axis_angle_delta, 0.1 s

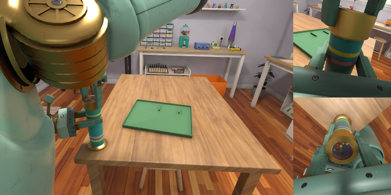R 336 -254 938, 0 1 -100, -79 -61 -1, 56. L 337 -264 877, 8 -100 0, -100 -8 0, 49. Camera -165 -269 1192, 84 -29 -45, -32 -95 2

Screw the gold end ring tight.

right position: 0.0 0.0 0.0; rotation: -0.05 -0.06 -1.00 1.3; gripper: 4.9
left position: 0.0 0.0 0.1; rotation: 0.06 0.03 1.00 0.5; gripper: 4.1
